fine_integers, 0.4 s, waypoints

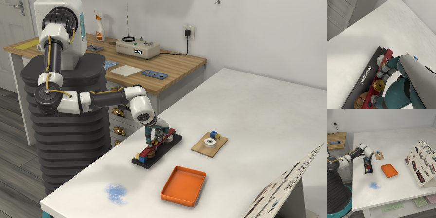R 380 -388 63, -1 0 -100, 56 83 -1, 38, tips 15 20 125, 24 74 125, 6 74 125, -10 40 66, -21 40 59. Base. Camera 364 -1542 825, 4 88 -47, 100 -4 1
37955,-38809,6299,-9172,-29971,87,3841,1484,2023,12461,2389,7368,12504,612,7360,12549,-1017,4021,6578,-2105,3984,5878,0,0,0

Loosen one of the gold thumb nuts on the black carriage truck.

38009,-38729,6312,-17626,-25967,67,3884,1506,1981,12421,2398,7412,12512,653,7431,12524,-1021,4023,6561,-2117,3887,5963,25,-3,3
